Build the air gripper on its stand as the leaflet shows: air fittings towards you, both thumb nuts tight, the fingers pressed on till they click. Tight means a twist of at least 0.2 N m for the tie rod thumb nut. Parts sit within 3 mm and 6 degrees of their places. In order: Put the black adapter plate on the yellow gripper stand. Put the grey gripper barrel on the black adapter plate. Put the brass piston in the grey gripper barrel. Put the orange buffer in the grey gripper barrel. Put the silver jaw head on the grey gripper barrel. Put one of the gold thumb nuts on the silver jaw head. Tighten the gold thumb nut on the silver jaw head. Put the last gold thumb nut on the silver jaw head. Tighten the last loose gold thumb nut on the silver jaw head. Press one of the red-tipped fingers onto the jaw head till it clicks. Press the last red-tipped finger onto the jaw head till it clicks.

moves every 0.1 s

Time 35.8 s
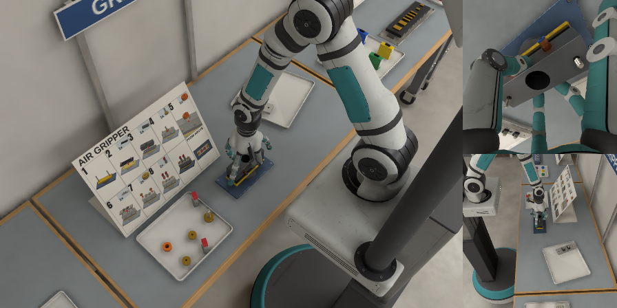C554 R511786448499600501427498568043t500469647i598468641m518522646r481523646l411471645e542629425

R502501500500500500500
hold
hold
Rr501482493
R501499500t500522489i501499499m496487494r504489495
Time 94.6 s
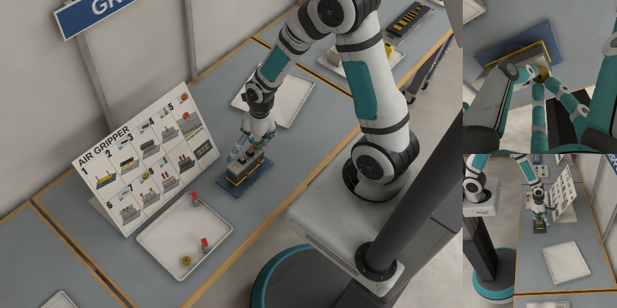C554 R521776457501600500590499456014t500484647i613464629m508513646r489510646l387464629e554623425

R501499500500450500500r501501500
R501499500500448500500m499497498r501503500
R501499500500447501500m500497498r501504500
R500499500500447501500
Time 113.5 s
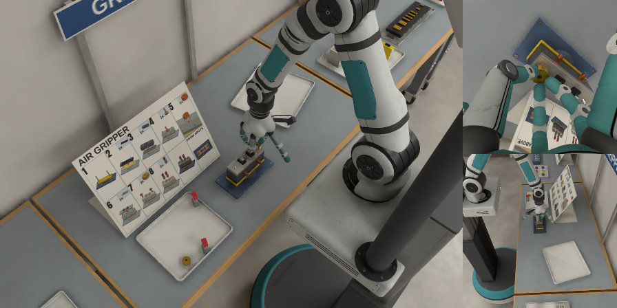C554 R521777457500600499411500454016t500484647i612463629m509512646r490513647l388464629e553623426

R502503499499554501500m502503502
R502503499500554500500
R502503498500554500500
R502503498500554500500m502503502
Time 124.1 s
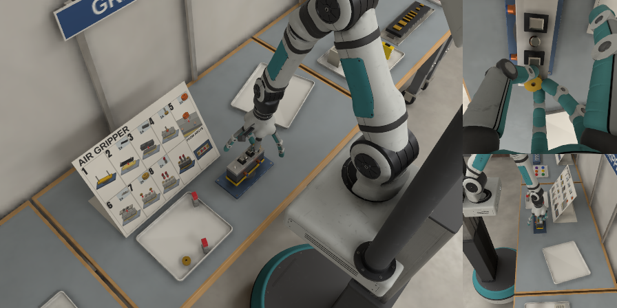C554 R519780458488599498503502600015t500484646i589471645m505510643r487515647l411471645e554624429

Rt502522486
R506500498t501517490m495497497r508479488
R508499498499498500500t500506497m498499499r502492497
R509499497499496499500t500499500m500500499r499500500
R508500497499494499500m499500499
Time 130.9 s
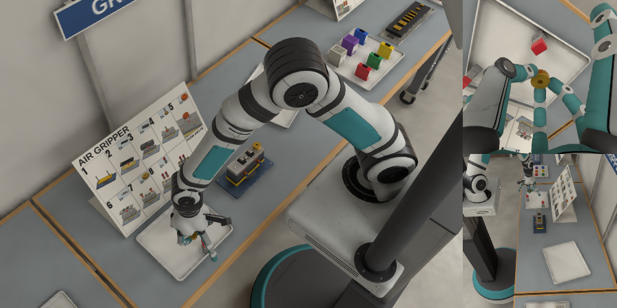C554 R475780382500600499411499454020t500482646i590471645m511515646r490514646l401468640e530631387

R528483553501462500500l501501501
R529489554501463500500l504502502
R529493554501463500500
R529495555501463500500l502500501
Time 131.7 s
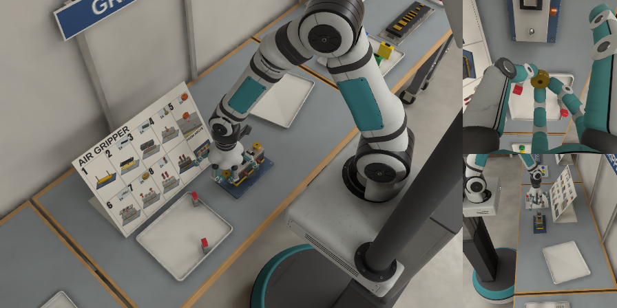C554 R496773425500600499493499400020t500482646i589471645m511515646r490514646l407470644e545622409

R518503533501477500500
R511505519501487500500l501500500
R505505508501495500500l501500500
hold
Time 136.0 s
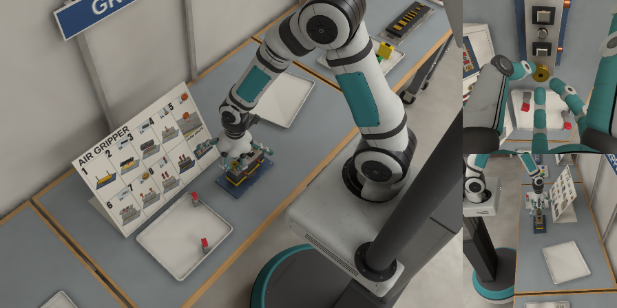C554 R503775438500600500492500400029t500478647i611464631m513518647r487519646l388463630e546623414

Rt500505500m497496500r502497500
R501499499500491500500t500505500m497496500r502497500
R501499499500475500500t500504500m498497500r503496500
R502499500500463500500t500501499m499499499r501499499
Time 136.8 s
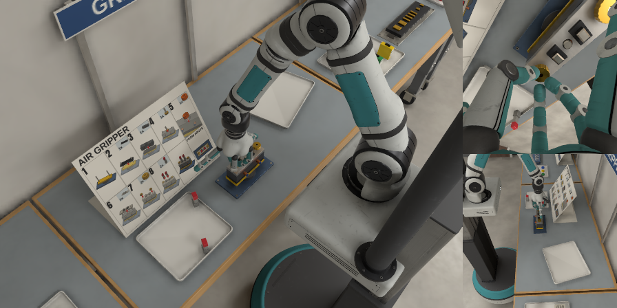C554 R503775437500600500564500423014t500485646i610464632m509512646r491513646l387464629e546623414

R501499500500484500500t500498501i504499496m501501501r500500501l500499500
Ri504499496r499501502l498499498
Ri502499498
R502502500i502499498
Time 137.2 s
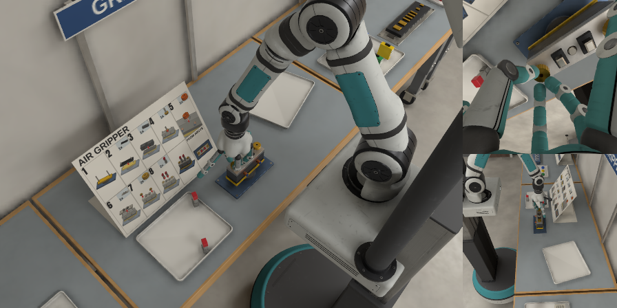C554 R503775437500600500575500433015t500484646i609465633m509512646r491512646l388463630e546623414

R502505500i502499498l499500499
R501506501500512500500i504499496
R500505501500533501500
R500504500500548501500m501503502
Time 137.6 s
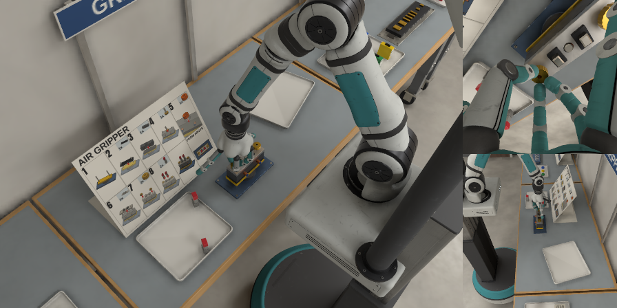C554 R503776437500600500559500419015t500484646i609465633m510510645r491513647l389464631e545623415

R500504500500553501500m500504503l498499498
R499504500500553500500m500505503
R499504501500553500500m500506504
R500504501500553501500m501507504l499500499
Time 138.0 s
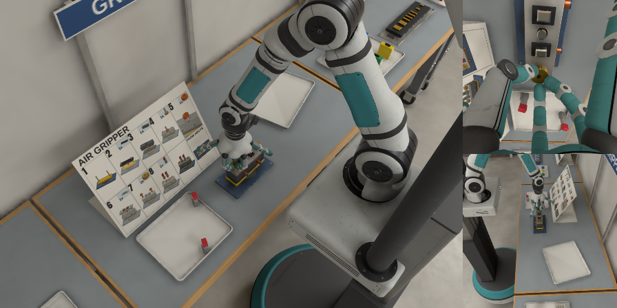C554 R503776437500600500495500400014t500483647i609465633m509510644r491513647l388463630e545623415

R500504501501554501500
R500504501501554500500m501508505
R500504501500553500500m501509505
R501504501500553501500t500501500m502510505
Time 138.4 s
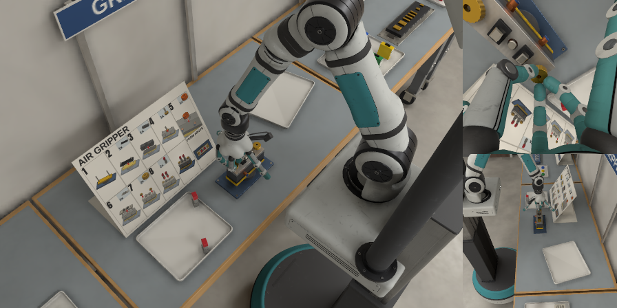C554 R503776437500600500426501432014t500483647i609465633m509510645r491513647l389464631e545623415

R501504501500554501500m502511506
R501504501500554500500m503512506
R501504501500553500500
R501504501500553500500m504513506
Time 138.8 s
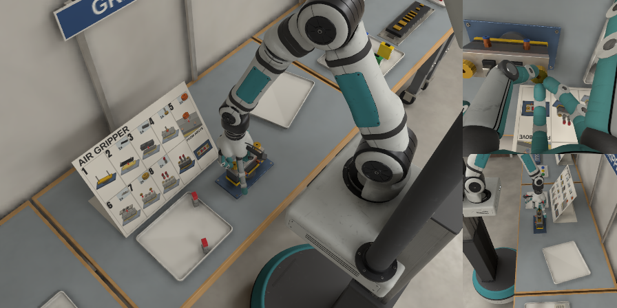C554 R503776437500600500401500513013t500484647i609465633m508510645r491513647l389464631e545623415

R501504501500554500500
R501504501500554499500m505514507
R501504501500553499500
R502505500500553500500t500499500m506515507
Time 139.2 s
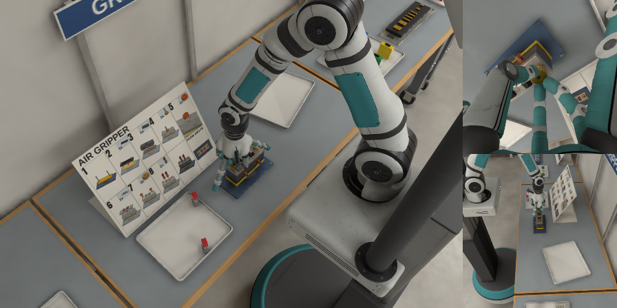C554 R502776437500600500439500579014t500484647i609465633m507510645r490513647l389464631e545623415

R502505500500553500500
R502505500499553500500m507516507
R502505500499554500500m508516507r500500499
R502505500499554500500m509516507
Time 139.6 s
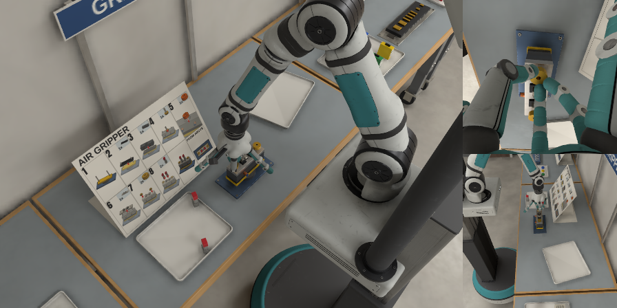C554 R502776437500600500512500599015t500483647i609465633m507512645r490514647l389464631e545623415

R502505500499553500500m509516507r500499499
R503505500499553499500m510516507
R503505500499554499500
R503506500499554500500m510516507
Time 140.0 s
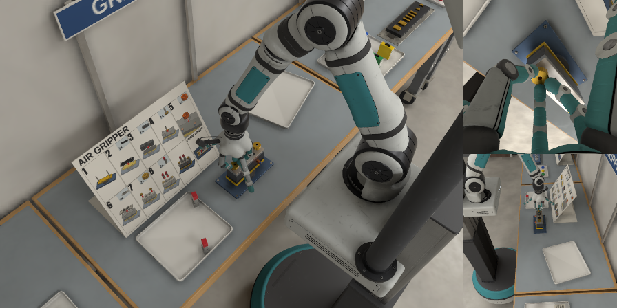C554 R502776437500600500572500570016t500483647i609465633m508513646r490514646l389464631e545623415

R503506500499553500500
R503506500499553500500m510516507
R502506499499554500500
R502506499499542500500
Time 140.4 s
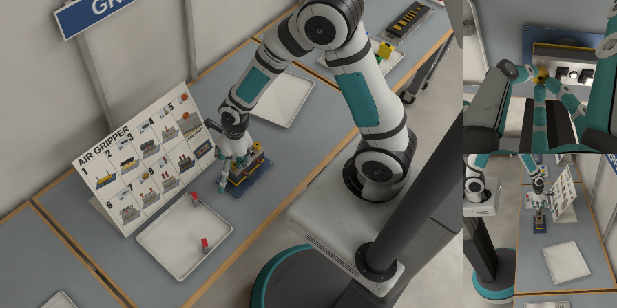C554 R502776438500600500599500489017t500483647i609465633m509513646r490514646l389464631e545623415

R503506499499521500500m510516507
R503506499m509515507
hold
hold
R503503499
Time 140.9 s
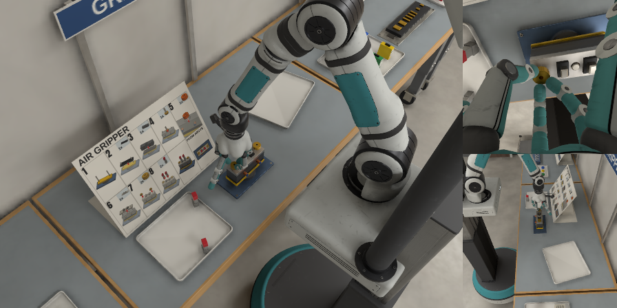C554 R502776438500600500596500471017t500483647i609465633m510513646r490513646l389464631e545623415

R503500499500497501500
R503500499500479501500m508515507
R503500500500459500500m502503502
R502499500500449500500m495490496
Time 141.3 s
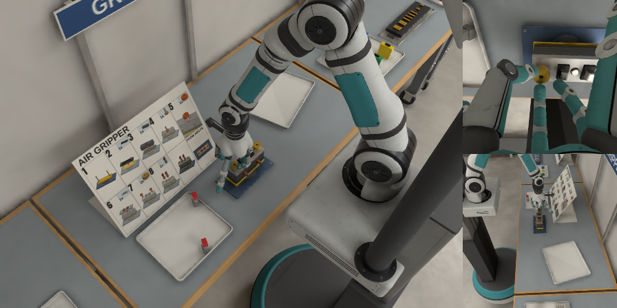C554 R503776437500600500600500501026t500483647i609465633m513527652r490513646l389464631e545623415

R500499501500447501500m496487495
R499500502500447501500m499484494
R500500501500447500500m500490496
R501499500500447500500m500497498
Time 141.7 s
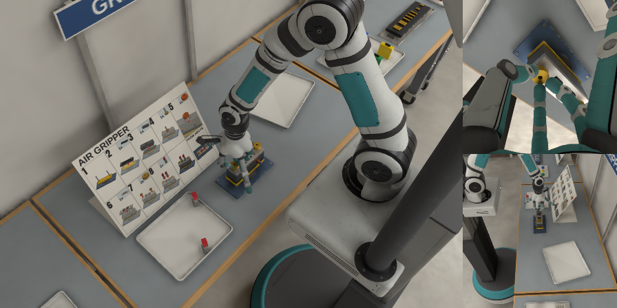C554 R503776437500600500577500564018t500483647i609465633m509514647r490513646l389464631e545623415

R501499500500447500500
R502499500500447500500
R502499500500447500500m500500501
R501499500500447500500m500500501
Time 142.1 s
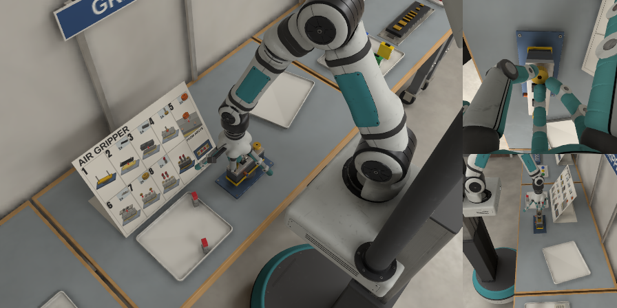C554 R503776437500600500499500600017t500483646i609465633m510513646r490513646l389464631e545623415

R501500500500447500500
R501500500500447500500
R502499500500447500500
R502499500500447500500
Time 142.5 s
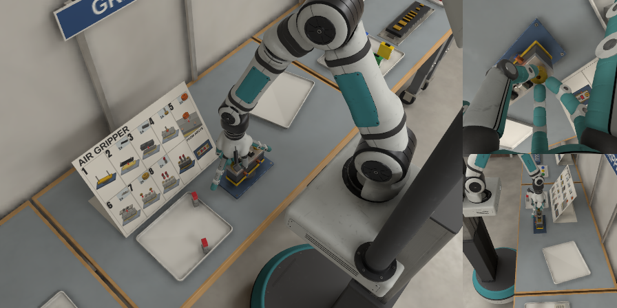C554 R503776437500600500428500570017t500484646i609465633m510513647r490513646l389464631e545623415

R502499500500447500500
R501500500500447500500
R501499500500447500500
R501499500500448500500
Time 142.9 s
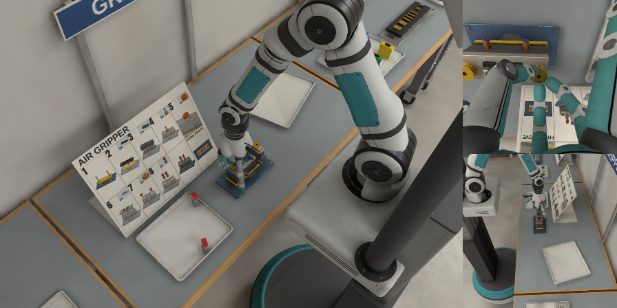C554 R503776437500600500400500499017t500484646i609465633m510513647r490513646l389464631e545623415

R502499500500448500500
R502500500501447500500
R502499500501447500500
R501499500500447500500
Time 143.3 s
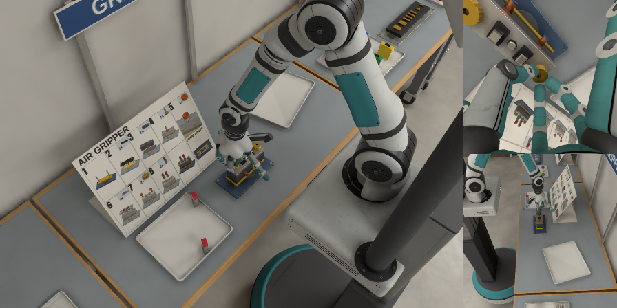C554 R503776437500600501430501429017t500484646i609465633m510513647r490513646l389464631e545623414

R501499500500447500500
R502500500500447500500
R502499500500447500500
R502499500500447500500
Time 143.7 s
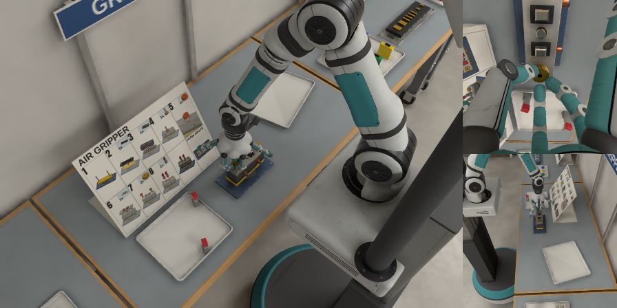C554 R503776437500600500501500400017t500484646i609465633m510513647r490513646l389464631e545623415

R501499500500448500500
R501499500500448500500
R501500501500451500500
R502502501500469501500
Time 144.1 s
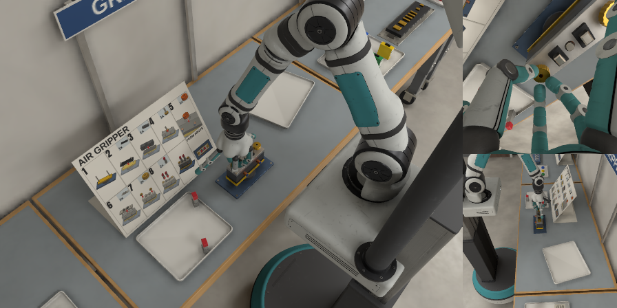C554 R502776437500600500570500428017t500484646i609465633m510513647r490513646l389464631e545623415

R502504500500492501500
R501504500500520500500
R500503500500542500500m502501501
R500503501500552501500
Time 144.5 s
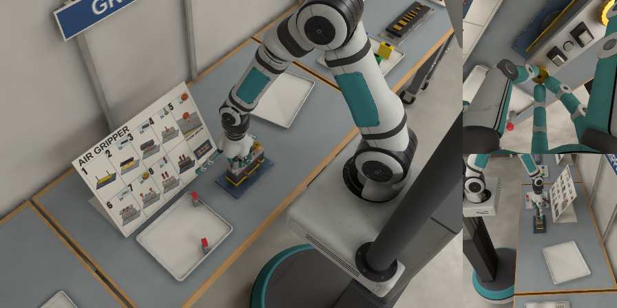C554 R503776437500600500554500416016t500483646i609465633m509511646r490513646l389464631e545624415

R501503501500554501500
R501503500500554501500m500503502
R501503500500554500500t500501500
R501503500500554500500m500504502
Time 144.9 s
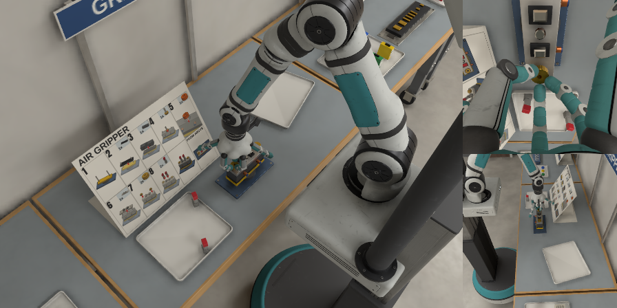C554 R503777437500600500480500402016t500483647i609465633m510511645r490513646l389464631e545624415

R501503500500554500500m500505503
R501503500500554501500
R501503500500555501500m501506503
R501503500500555500500m501507504
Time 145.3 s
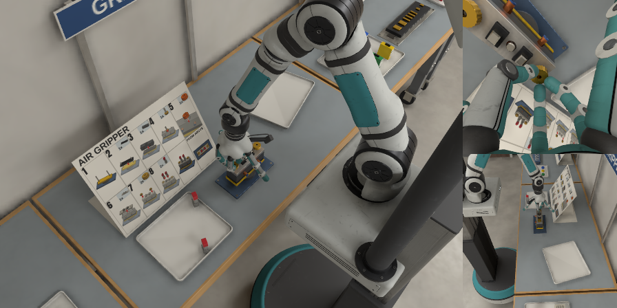C554 R503777437500600501416500445015t500484647i609465633m509511645r490513646l389464631e545624415

R501503500500554500500
R501503500500554500500m502507504
R501503500500554500500m503508504
R501503500500554500500
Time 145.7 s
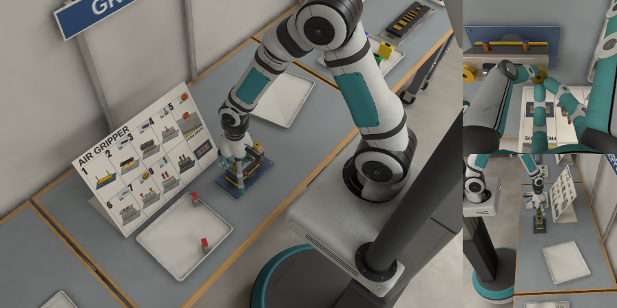C554 R503777437501600500402500521015t500484647i609465633m508511645r490513646l389464631e544624415

R501503500500554501500
R501503500500554501500m504509505r501500500
R502503500500554500500m505509505
R502503500499554500500
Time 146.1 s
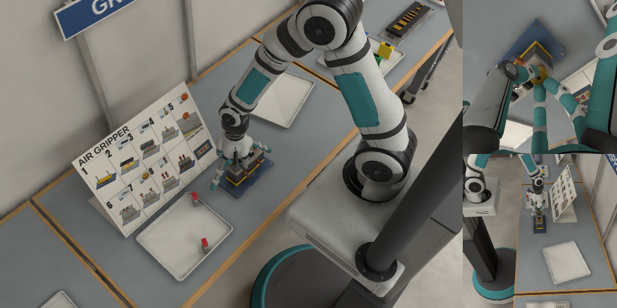C554 R503777437500600501437500578015t500484646i609465633m507512645r490514646l389464631e544624415

R501503500499554500500t500499500m506509505r501499500
R502503500500555500500r500498500
R502503500500555500500r500497500
R502502499499554500500t500500501m499497499
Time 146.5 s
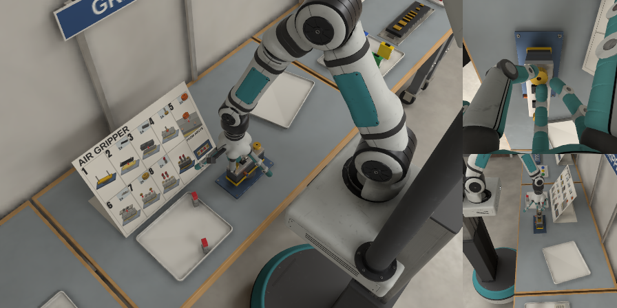C554 R503777438500600500511500599022t500484646i609465633m513519650r492515646l389464631e544624415

R502503499499554500500m497494497
R502503499500554500500r497496500
R501503499500554500500m498496497r496495500
R501503499500554501500
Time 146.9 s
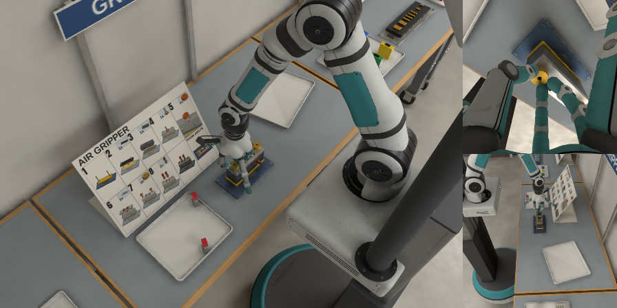C554 R503777438501600500583499555018t500484647i609465633m511515648r493515646l389464631e544624415

R501503499500555501500r495495501
R501503498500555501500m499498499r495494500
R501503499499551500500t500500499r494494500
R500503499499532500500m498498499r493494500
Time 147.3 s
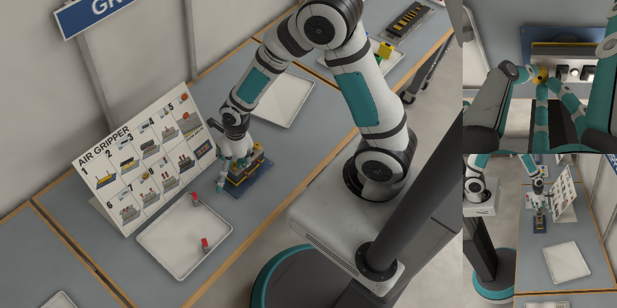C554 R503777438500600500598500482017t500483647i609465633m510514647r493514646l389464631e544624415

R500503499500513500500
Rr493494501
Rr493495501
Rm499498500
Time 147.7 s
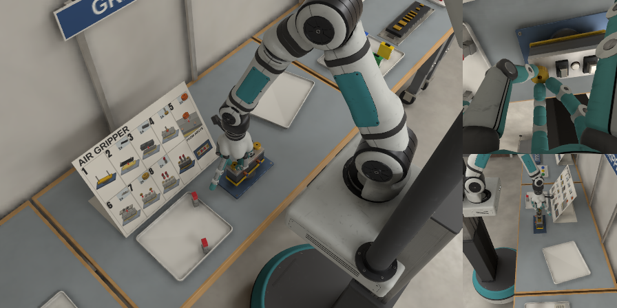C554 R503777437501600500596499471016t500483646i609465633m509514646r491512647l389464631e544624415

Rr494497500
Rt500501500m500498500
hold
R500499500r498499499
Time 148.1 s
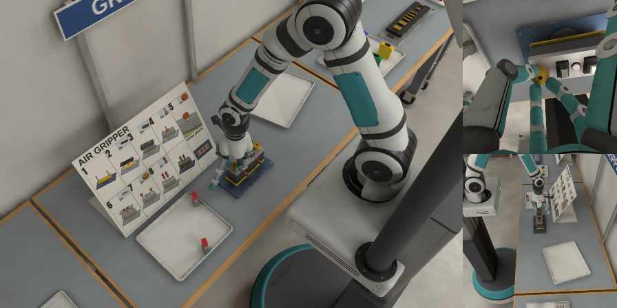C554 R503777437500600500596499471018t500484646i609465633m509514647r485509647l389464631e544624415

R500496500500498501500r501501499
R500497500500481501500r504503500
R501498500500461500500m500497499r505504500
R502499500500450500500r504503500
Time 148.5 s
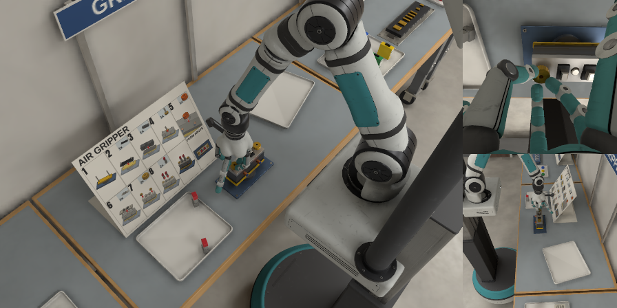C554 R503776437500600500600500499017t500484646i609465633m509513647r488511646l389464631e545623415

R501499500500447500500r503502500
R501499500500447500500m500498499
R501499500500447500500
R502500500500447500500
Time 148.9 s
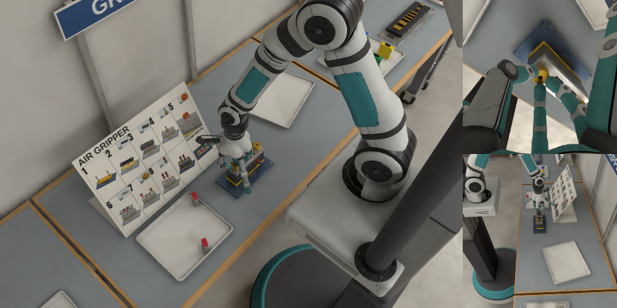C554 R503776437501600500578500563016t500484646i609465633m510512647r490513646l389464631e545623415

R502500500500447500500
R502499500500447500500m500500499
R502499500500447500500m500501500
R502499500499447500500
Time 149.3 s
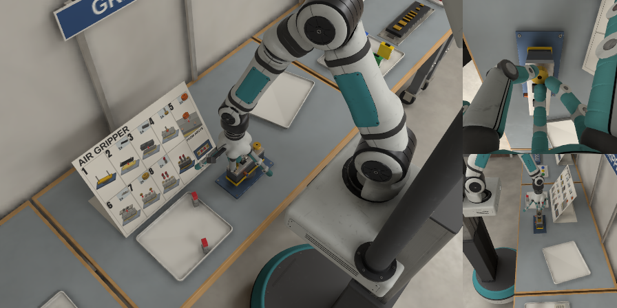C554 R503776437501600500501500600016t500484646i609465633m510512646r491514646l389464631e545623415

R501499500499447500500m500502501
R501499500500447500500
R501499500500448500500
R501500500500448500500
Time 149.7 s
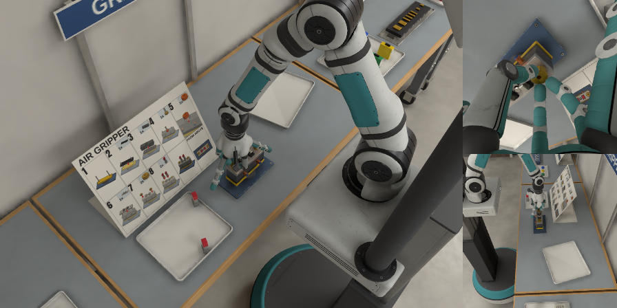C554 R503776437501600500430500571016t500484646i609465633m510513647r491514646l389464631e545623415

R502500500500447500500
R502499500500447500500
R501499500500447500500
R501499500500447500500
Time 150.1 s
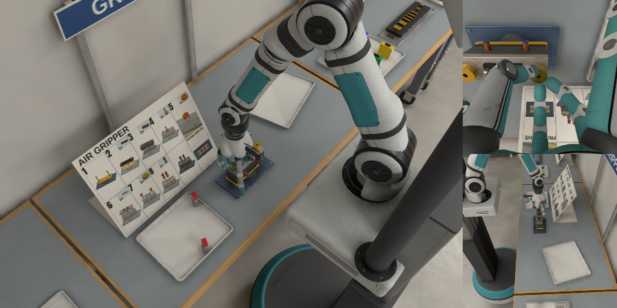C554 R503776437501600500400501501017t500484646i609465633m510513647r491514646l389464631e545623415

R501499500500447500500
R502499500500447501500
R502499500500447501500
R502499500500447500500
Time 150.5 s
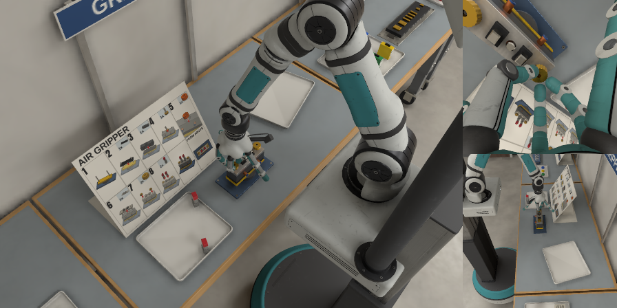C554 R503776437500600500422500437017t500484646i609465633m510513647r491514646l389464631e545623415

R501499500501448500500
R501500500501448500500
R502500500500447500500
R502499500500447500500
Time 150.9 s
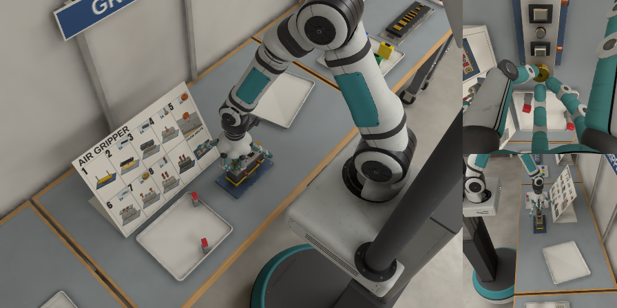C554 R503776437500600500499500400017t500484646i609465633m510513647r491514646l389464631e545623415

R502499501500447500500
R502499500500447500500
R501500500500450500500
R501502500500467500500
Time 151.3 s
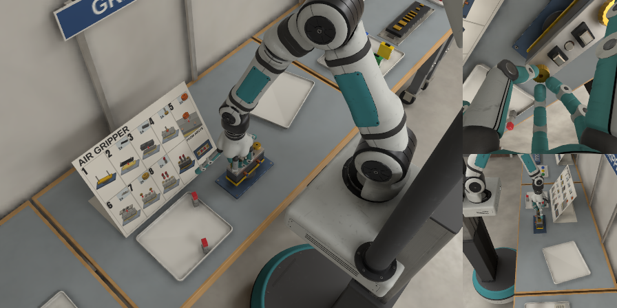C554 R503776437500600500569500427017t500484646i609465633m510513647r491514646l389464631e545623415

R502504500500489500500
R501504501500517501500
R501504501500540501500
R501504501500552500500
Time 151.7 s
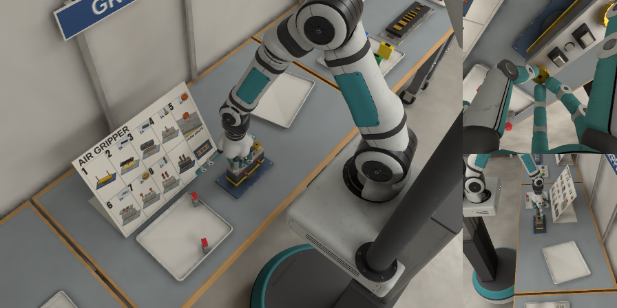C554 R503777437500600500556500417016t500484646i609465633m509512645r491514646l389464631e544624415

R501503500500555500500m501501502
R501503500500555501500
R501503500500554501500m501502502
R501504500500554500500
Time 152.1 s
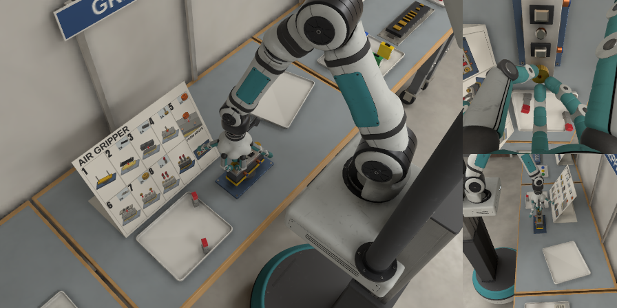C554 R503777437500600500481500402016t500484646i609465633m509511645r491514646l389464631e544624415

R501504500500554500500m501503502
R502504500500554500500m502504503
R502504500500554500500
R502504500500554500500
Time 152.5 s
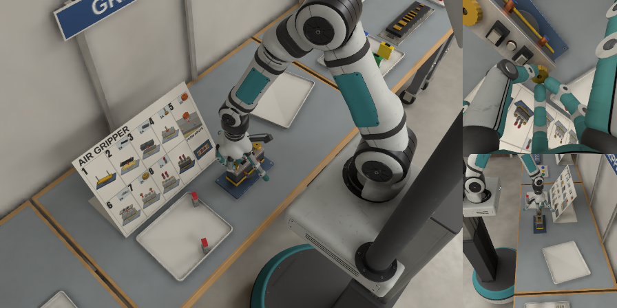C554 R503777437500600501417501444015t500484646i609465633m508511645r491514646l389464631e544624415

R502504500500555501500m503505504
R502504499500555501500
R502504499499554500500m504506504
R502504499499554500500
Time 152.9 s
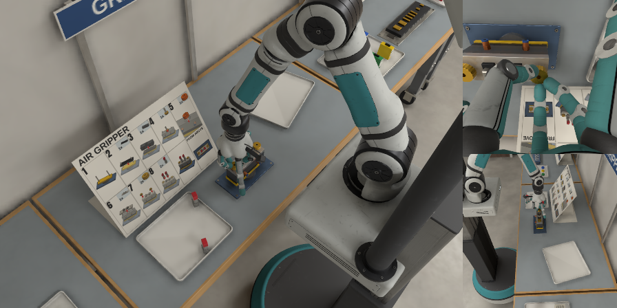C554 R503777437500600501402500519015t500484646i609465633m507512645r491514646l389464631e544624415

R502504500500554500500m506506504
R502504500500554500500t500500501m506506505
R502504499499554500500m507507505r500499500
R502504499499554500500t500499501
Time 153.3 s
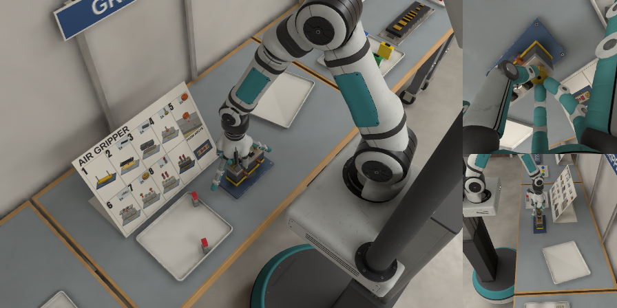C554 R503777437500600500443500582015t500484647i609465633m508512646r491514647l389464631e544624415

R501504500500555500500
R502504500500555500500m507507504
R502504499499554500500r499498500
R502503499499554500500m498497498
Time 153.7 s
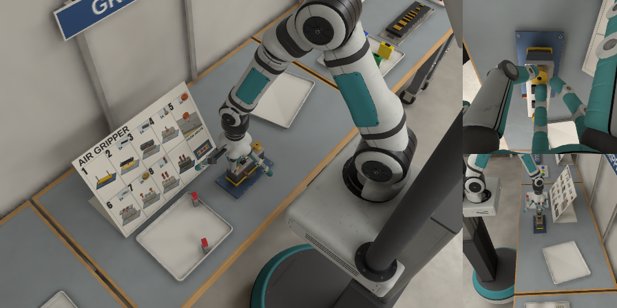C554 R503777437500600500518500598021t500484647i609465633m514518650r492515647l389464631e544624415

R501503499500554500500m496495497r498497500
R501503499500554500500t500498501
R501503499500555500500r497496500
R501503499500555501500m498498498
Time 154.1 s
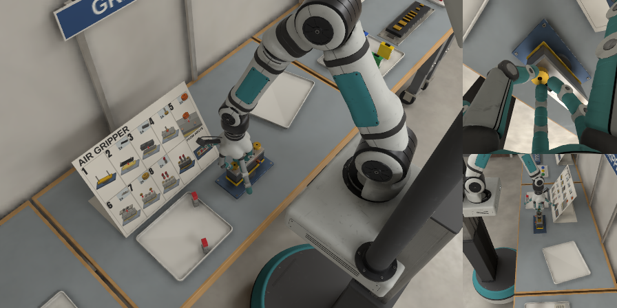C554 R503777438501600500582499557018t500484647i609465633m511515648r492515647l389464631e544624415

R501503499500554501500m497497498r497495500
R501503499499554501500t500499500r496495500
R501503499499552500500m497497498
R500503500500535500500
